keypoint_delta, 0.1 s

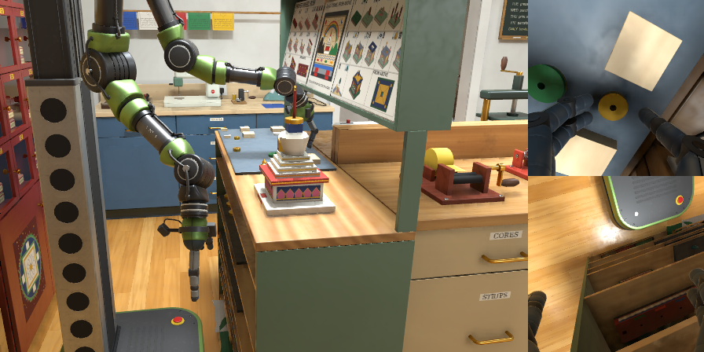R -144 532 962, 4 98 21, 2 -21 98, 126, tips 0 -88 137, 12 87 138, -12 87 138. L 133 373 1568, 0 100 0, 87 0 50, 53, tips 0 35 145, 12 -35 146, -12 -35 147. Base. Camera 1277, 0 30 95, 100 -1 0

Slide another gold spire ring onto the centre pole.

R500500500500500500500500500t500500500i500500500m500500500 L500506498496500498503499503t500499500i500501500m500500500 B500500500
